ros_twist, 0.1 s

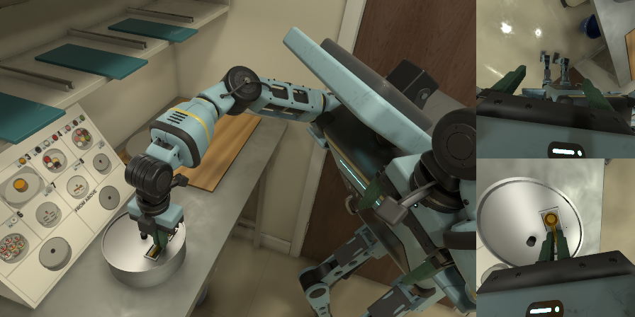R 625 -77 940, 0 0 -100, -77 64 -1, 7. L 308 218 1206, 0 -21 -98, -2 -98 21, 110. Base. Camera 619 430 1582, -26 -74 -63, -95 30 4

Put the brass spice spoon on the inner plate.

right_twist: {linear: {x: 0.000, y: 0.000, z: 0.000}, angular: {x: 0.00, y: -0.02, z: 0.00}}
right_gripper: {position: 0.000}
left_twist: {linear: {x: 0.000, y: 0.000, z: 0.000}, angular: {x: 0.00, y: 0.00, z: 0.00}}
left_gripper: {position: 0.110}
cmd_vel: {linear: {x: 0.000, y: 0.000}, angular: {z: 0.00}}
